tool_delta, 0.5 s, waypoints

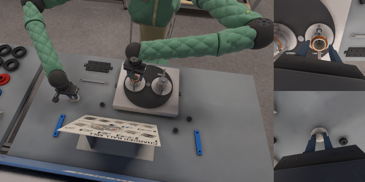R -384 874 398, 0 100 0, -99 0 14, 25. L -7 762 473, 0 100 -1, -93 0 36, 62. Base. Camera 903, 0 89 45, 100 0 0

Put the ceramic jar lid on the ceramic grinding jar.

R496487480500500500475 L502497475500500500508 B500500500
